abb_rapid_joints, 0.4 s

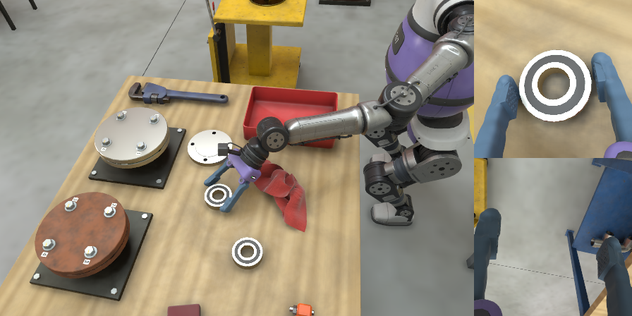R joints 119 9 -91 81 -62 98 -107, 445 6 201, 0 0 -100, 0 100 0, 100. L joints 77 57 -69 37 -123 44 28, 656 763 21, 59 49 -64, 64 -77 0, 77. Torso joints 160. Camera 455 1271 809, 17 -62 -77, -98 -20 -6
T_ROB_R: MoveAbsJ [118.9,9.0,-90.9,80.7,-62.2,98.0,-106.5], vmax, fine, tool0;
T_ROB_R: g_MoveTo 100.0;
T_ROB_L: MoveAbsJ [76.7,57.1,-69.1,37.3,-122.8,43.6,27.9], vmax, fine, tool0;
T_ROB_L: g_MoveTo 76.6;
Set_torso [159.9];

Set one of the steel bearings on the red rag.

T_ROB_R: MoveAbsJ [119.0,9.2,-90.8,81.0,-62.2,97.9,-106.4], vmax, fine, tool0;
T_ROB_L: MoveAbsJ [77.7,59.2,-69.2,41.7,-124.0,46.2,29.7], vmax, fine, tool0;
T_ROB_L: g_MoveTo 54.8;
